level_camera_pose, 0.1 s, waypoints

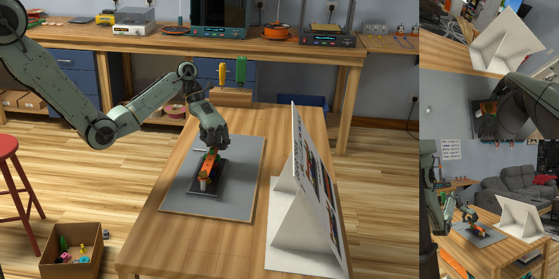R 20 666 1204, 0 100 -1, 63 -1 -77, 18, tips 22 30 129, 23 82 131, 8 52 88, -13 49 78. Base. Camera 740, 1 47 88, 100 -1 0
R505666551500600499563499423018t500500500i500500500m500500500r500500500 B500500500

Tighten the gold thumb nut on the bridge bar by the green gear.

R505664551500600499564499423018m500500501r500499501
